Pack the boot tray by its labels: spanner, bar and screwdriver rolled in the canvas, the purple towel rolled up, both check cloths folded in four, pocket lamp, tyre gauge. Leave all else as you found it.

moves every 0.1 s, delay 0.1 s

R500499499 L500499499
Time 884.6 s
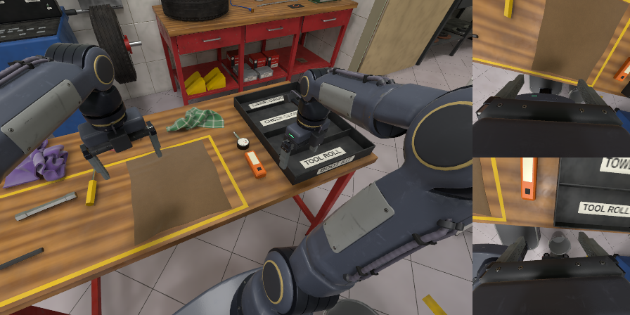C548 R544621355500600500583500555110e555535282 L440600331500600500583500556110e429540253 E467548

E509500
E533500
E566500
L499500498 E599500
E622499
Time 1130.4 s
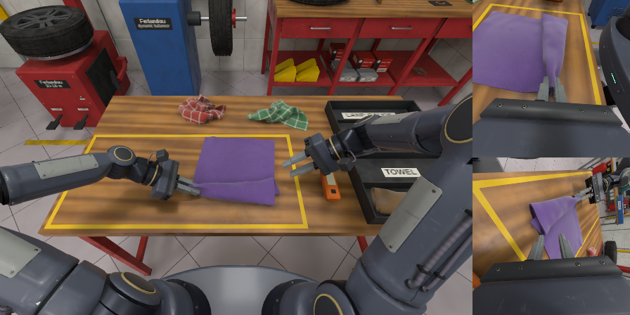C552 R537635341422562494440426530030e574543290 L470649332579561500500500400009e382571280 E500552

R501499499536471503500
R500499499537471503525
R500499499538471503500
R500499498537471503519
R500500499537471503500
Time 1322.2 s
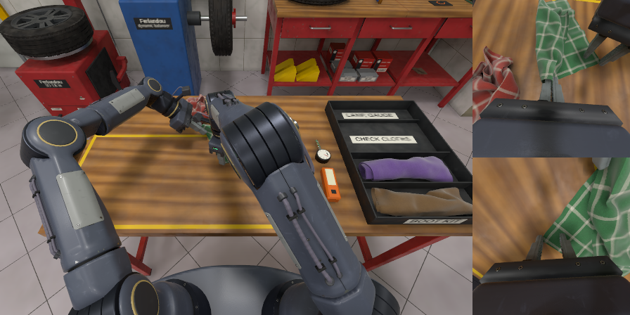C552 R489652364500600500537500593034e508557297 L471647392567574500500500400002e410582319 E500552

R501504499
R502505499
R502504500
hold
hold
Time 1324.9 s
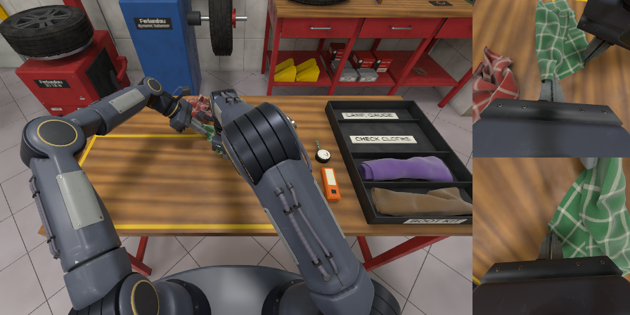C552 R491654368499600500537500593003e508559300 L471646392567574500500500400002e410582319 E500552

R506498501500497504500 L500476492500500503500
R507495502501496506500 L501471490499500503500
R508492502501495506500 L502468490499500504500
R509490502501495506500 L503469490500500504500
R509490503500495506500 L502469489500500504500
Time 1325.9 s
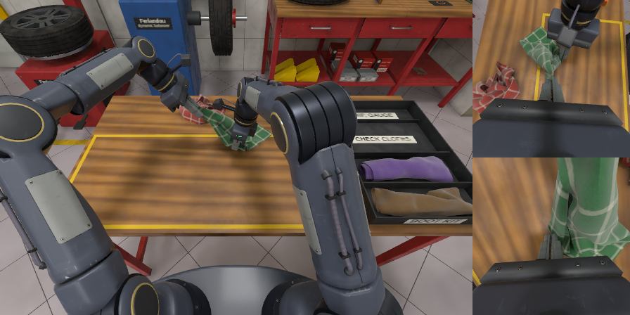C552 R499645372478598501519504598003e525552303 L471616381556583500501500400002e414562307 E500552

R510480507502494508500 L505471483499500506500
R511478507502494508500 L506471481499500507500
R511477505502494507500 L507473482500500507500
R510476503501494507500e515497500 L506475485500500507500
R511475502501495507500 L504477487500500506500
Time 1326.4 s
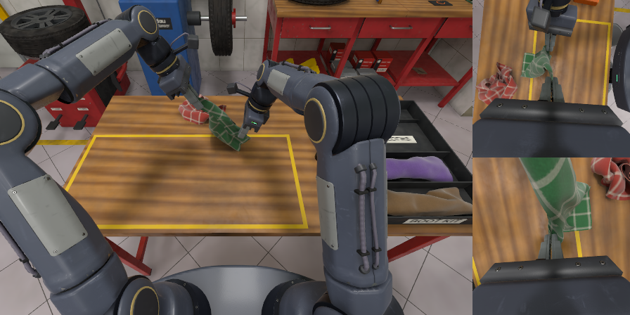C552 R503635376466594501509502600003e536549304 L474602373546589500501500400002e418552299 E500552

R513476501501496507500 L503479489500501506500
R514475498501498506500 L503480491500501506500
R516474496501499505500 L503480492500500506500
R516473493501499505500 L502482492499500506500
R517472492500499505500 L502483493499500506500
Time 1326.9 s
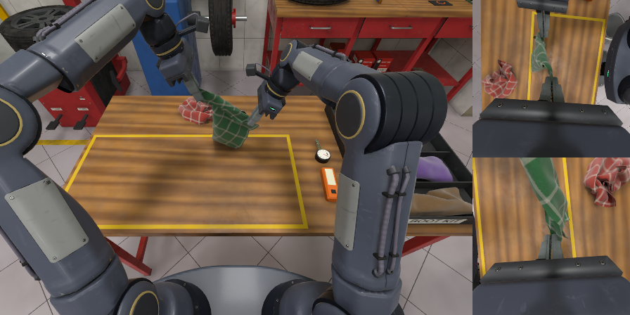C552 R511619376454589500502501600003e545546301 L476590367534594500501500400002e423547296 E500552

R517472491500499505500 L502484494500500506500
R516472491500499505500 L502486493500500506500
R515471490500499505500 L503490493500500506500
R515471491501499505500e509494490 L503494494500500506500
R514472490 L503497494500500506500
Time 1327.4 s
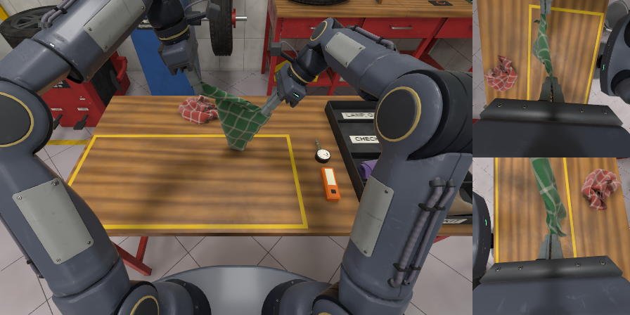C552 R519605372446584500500501600003e554541295 L477583365524597500501500400002e428546297 E500552

R511472489500500502500 L503499494500500505500
R510472488 L504499494500500504500
R510473487500500501500 L504499495500500504500
R509475487500499502500 L504500496500500504500
R508478488 L504500497500500504500
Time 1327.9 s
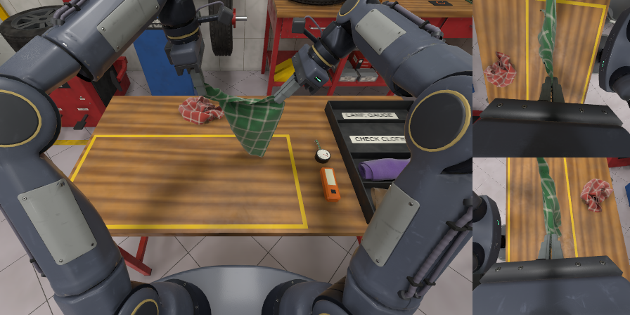C552 R526589365442582500500500600003e559538287 L479583362515599500501500400002e432545296 E500552

R505484491 L502500498500500503500
R503488493 L501499498500500502500
R501494496
hold
L500500499
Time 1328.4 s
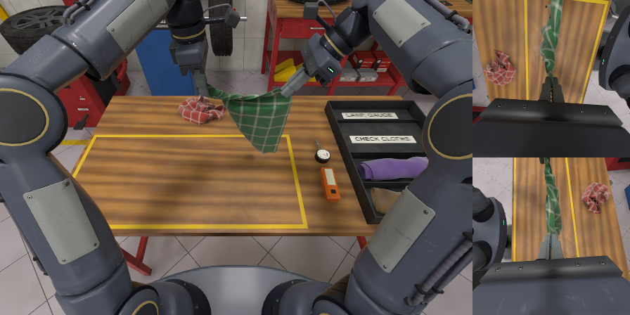C552 R528583362442581500499500600003e561536284 L480583361511599500501500400002e434544297 E500552

hold
hold
hold
hold
hold
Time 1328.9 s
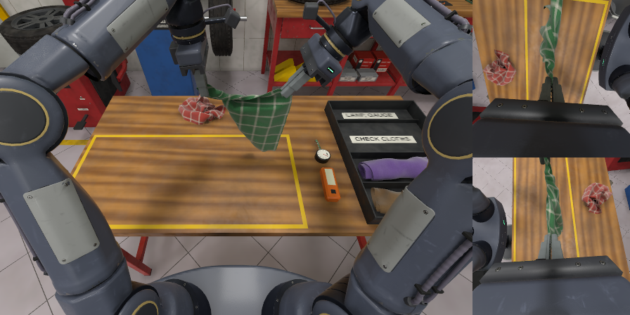C552 R528583362442581500499500600003e561537284 L480583361511599500501500400002e434544297 E500552

hold
hold
hold
hold
hold
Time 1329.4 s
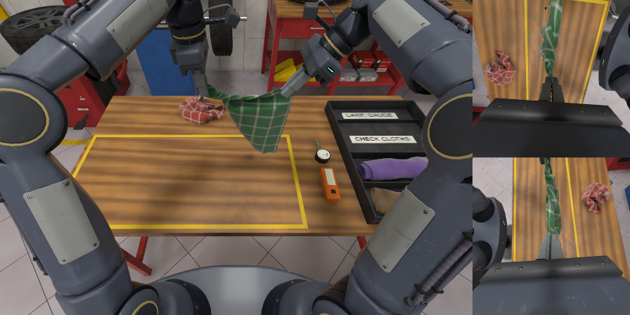C552 R528583362442581500499500600003e561537284 L480583361511599500501500400002e434544297 E500552

hold
hold
hold
R496497495500503499500 L496498500500503500500
R491496492499506498500 L491497503500506500500
R485495488499509497500 L486496505500509500500
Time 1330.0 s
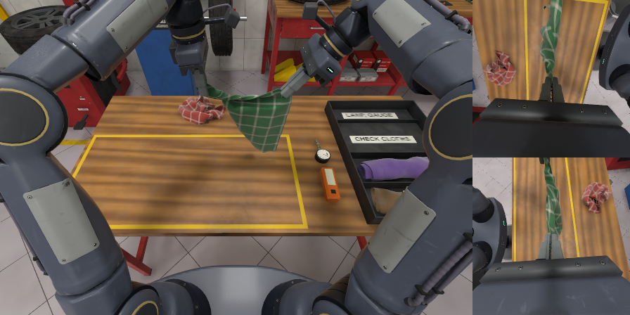C552 R527583361442582500501500600003e561536282 L479582362511599499499500400002e434545297 E500552

R481495485499512495500 L483496506500512500500
R479495483499513494500 L482496506500513500500
R478496483499513494500 L483497506500513500500
R479498484498513495500 L485498505500513500500
R479498484498512495500 L486499504501513500500
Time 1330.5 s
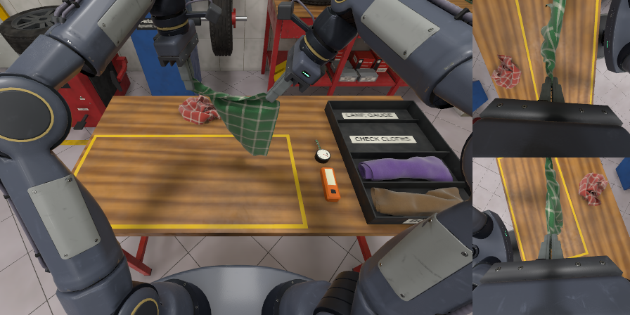C552 R518581355450586509520501598003e561532271 L471581365511599497480499402002e432547300 E500552

R479498484498512494500 L485499503501513501500
R480499484498513494500 L485499502500512501500e495506506
R480500484499513495500 L487498501500513500500
R478500483499513495500 L487499500500513500500
R477501482497513495500e485498494 L488499499500513500500
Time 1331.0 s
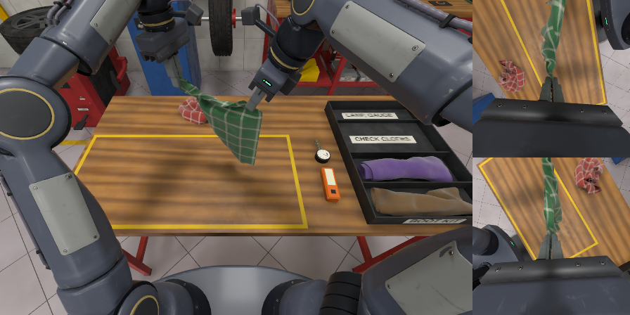C552 R507580347462591517544501590003e560531264 L463581368509599495457499410002e430549302 E500552

R476502482496512495500 L488501498500512500500
R472503480496512495500 L488503498500512500500
R470505477496513495500 L489504498500513500500
R471507477496513495500 L491507498500513500500
R475508481496512496500 L493509497501512500500
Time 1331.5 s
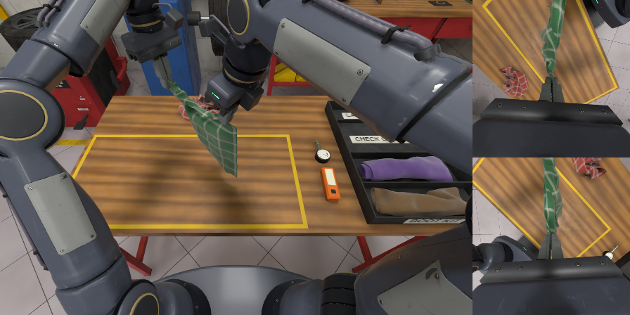C552 R491582336477595519566501575003e551530261 L456582367508599493434500424002e427550302 E500552

R485509488495511496500 L495509498501511500500
R494512493495510497500 L499510500500510500500
R506517503495507498500 L508516506500507500500
R516522510495504500500 L519522512500504500500
R522526514495503500500 L525525516500502500500
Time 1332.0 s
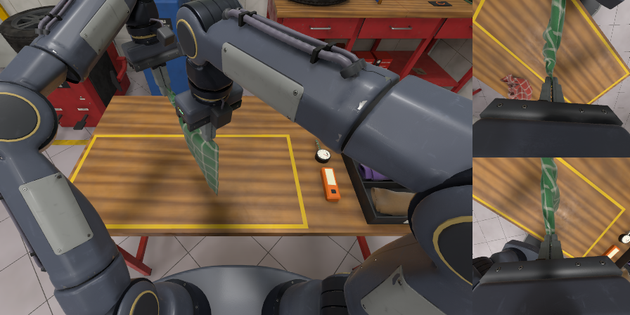C552 R485589331488598514579501561003e542530262 L455588368507599492421500439002e425552303 E500552

R525526516495503500500 L528527517
R524524515496504501500 L527526516501500501500
R524523514496506503500 L525525515502499501500
R523521514496506503500 L523522514502498501500
R524521516496506502500 L523522514501497501500
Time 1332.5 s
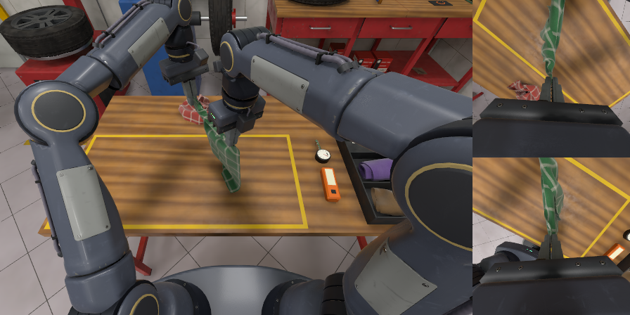C552 R496602339487599507583507555003e543531269 L468602377506599491420499440002e432558312 E500552

R524521517496506502500e496504516 L523522515501498500500
R524521516495506503500 L522521514502498500500
R524521515496507503500 L522520513502497501500
R526523515496508503500 L523521512503497501500
R524523515497508503500 L521520512504497500500
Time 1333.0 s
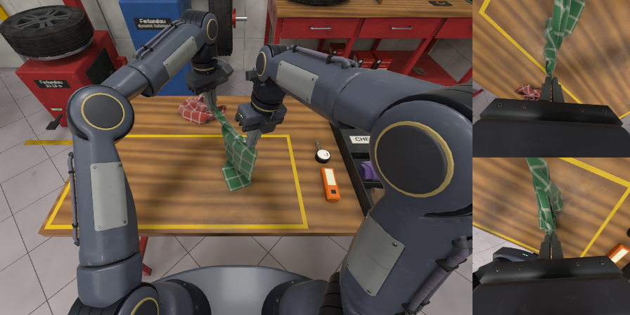C552 R510615349482598499589517543003e543534278 L481615386505600494424500435002e442566320 E500552

R522523516497509503500 L521520511504497499500
R522523516497509502500 L520520511504497499500
R523522515497509502500 L519520510504497499500
R520520513497508503500 L517517509504497499500
R517517510497507503500 L514514508504497499500
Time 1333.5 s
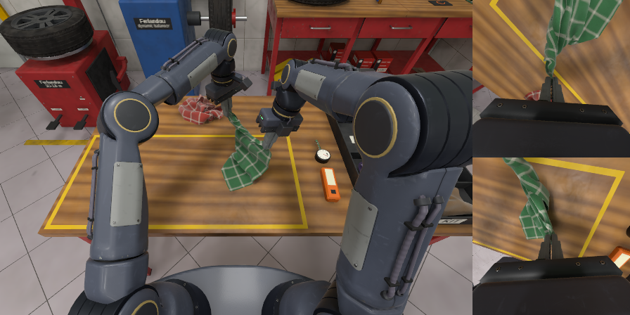C552 R523628358476597496594524526003e544538289 L493627393506600501428505431002e449572324 E500552

R513513507498505501500 L510511505503498500500
R509510504499504501500 L506507503502499500500
R504504502 L503503501
hold
hold
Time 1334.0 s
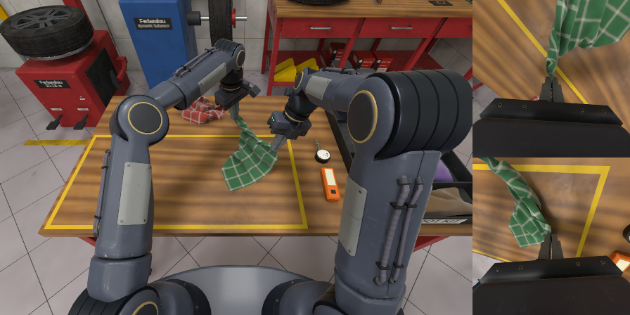C552 R529635362472596495595528517003e546542295 L498633396506600506430508429002e452574326 E500552

hold
hold
hold
R499499499 L499498499
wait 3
L500499499500500500531
hold
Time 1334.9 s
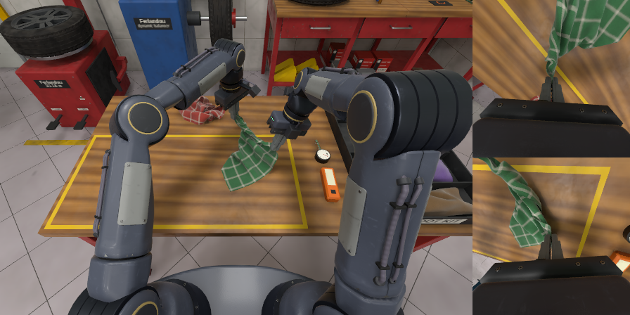C552 R529635362473596495595528517003e546542295 L497633396506600506430508429002e452574326 E500552

hold
hold
hold
hold
L495497496
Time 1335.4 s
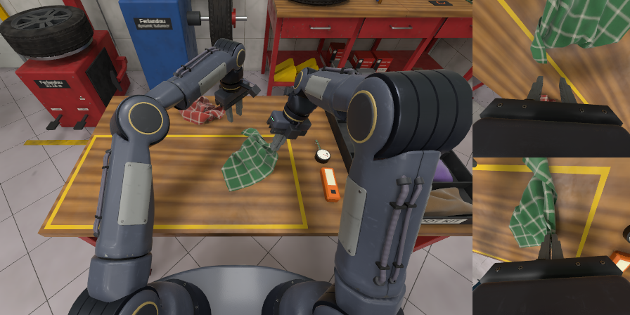C552 R529635362473596495595528517003e546542295 L498632396506600506430508429033e452574326 E500552

L487491492
R499499499 L482487486500499500500
L481486479500498500500e473482488
L486490472499496500500
L493497466499493501500
